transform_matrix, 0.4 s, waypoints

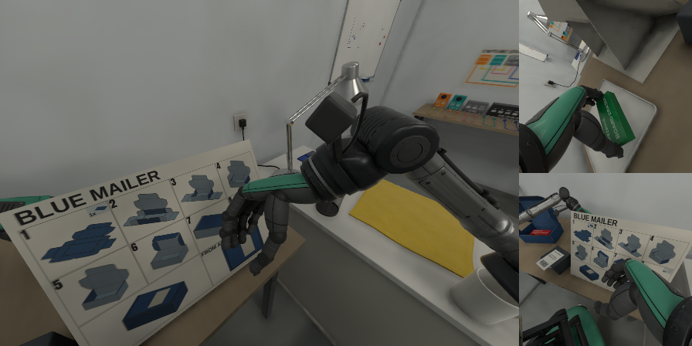R 341 -3 974, -46 38 -80, 76 64 -12, 40, tips 15 19 124, 21 75 125, 4 74 125, -12 75 122, -28 77 109. L 497 428 833, 27 6 -96, -29 96 -2, 96, tips 15 12 122, 21 -108 123, 4 -107 124, -12 -104 122, -28 -103 103. Base. Camera 205 -9 1204, 81 -9 -58, -9 -100 2
right matrix: -0.467 0.757 -0.456 0.341 0.664 0.641 0.385 -0.003 0.584 -0.123 -0.802 0.974; gripper: 0.040; thumb: 0.015 0.019 0.124; index: 0.021 0.075 0.125; middle: 0.004 0.074 0.125; ring: -0.012 0.075 0.122; little: -0.028 0.077 0.109
left matrix: -0.919 -0.285 0.273 0.497 -0.280 0.958 0.059 0.428 -0.278 -0.022 -0.960 0.833; gripper: 0.096; thumb: 0.015 0.012 0.122; index: 0.021 -0.108 0.123; middle: 0.004 -0.107 0.124; ring: -0.012 -0.104 0.122; little: -0.028 -0.103 0.103
base: 0.000 0.000 0.000

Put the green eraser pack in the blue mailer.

right matrix: -0.467 0.758 -0.456 0.341 0.664 0.641 0.385 -0.003 0.583 -0.123 -0.803 0.974; little: -0.028 0.078 0.109
left matrix: -0.821 -0.498 0.280 0.431 -0.494 0.865 0.092 0.456 -0.288 -0.063 -0.956 0.849; gripper: 0.088; thumb: 0.016 -0.009 0.128; index: 0.020 -0.092 0.128; middle: 0.004 -0.098 0.126; ring: -0.012 -0.097 0.122; little: -0.028 -0.096 0.106
